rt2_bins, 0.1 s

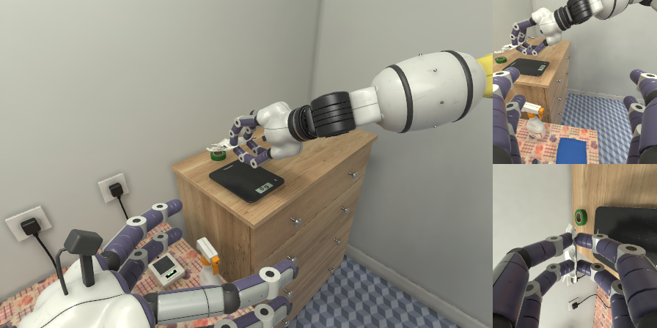R 947 -302 1095, 85 14 -50, -50 -8 -86, 0, tips 30 -12 233, 29 12 231, -29 13 231, -29 -12 232. L 571 -1 1151, 25 -94 -24, -96 -27 7, 202, tips 29 117 235, 29 -117 234, -29 -116 234, -29 117 235. Camera 308 116 1485, 71 -47 -52, -57 -82 -2

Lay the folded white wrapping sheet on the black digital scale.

0 126 127 126 128 128 128 255 128 128 128 128 128 128 128 128 128 128 128 128 128 128 128 128 128 128 0 128 128 128 128 128 128 128 128 128 128 128 128
